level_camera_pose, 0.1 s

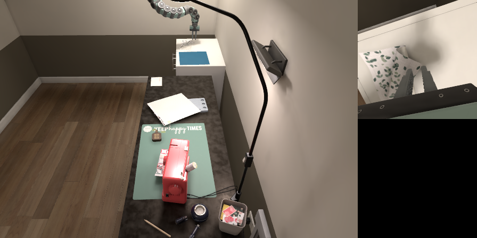R 173 1092 2714, -1 100 1, 100 1 -6, 22. Base. Camera 1148, 0 65 76, 100 0 0
R543773929499600501600501494022 B500500500

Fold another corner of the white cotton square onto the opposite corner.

R543780929501600500600499492022
